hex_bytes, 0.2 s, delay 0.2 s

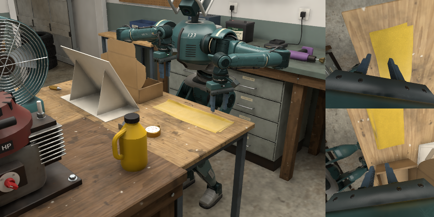R 5 506 1577, 0 100 -1, -71 0 -70, 30. L 236 578 1332, 0 100 0, -93 0 -38, 48. Base. Camera 637, 0 40 92, 100 1 0

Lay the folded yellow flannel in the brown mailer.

5B28257F5800800800BA378189A7FE7EE80A9E08F3800800800
